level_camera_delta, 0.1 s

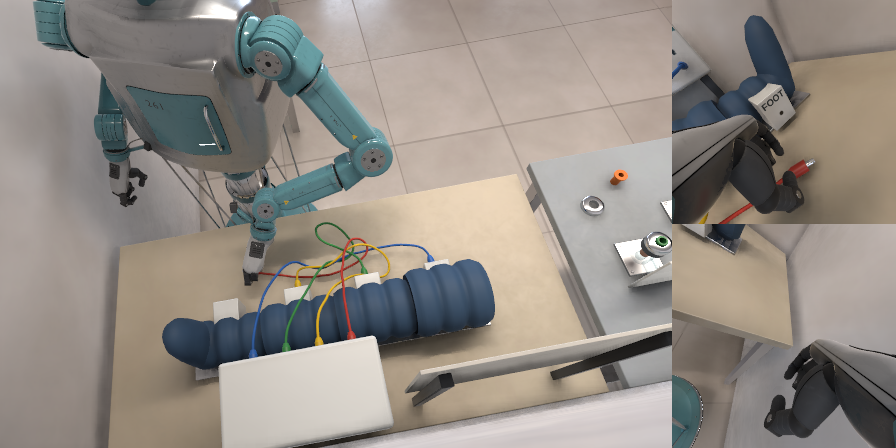R -652 1057 642, 7 99 16, -38 17 -91, 16, tips 17 25 106, 17 69 108, 7 44 74. L -303 1096 407, -22 97 3, 13 0 99, 16, tips 17 -25 106, 17 -69 108, 7 -44 74. Base. Camera 1928, -6 90 44, 100 7 0

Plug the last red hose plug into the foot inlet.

R500500500500500500501t499500500i500500500m500500500 L499502501500501500500t500500500i500500500m500500500
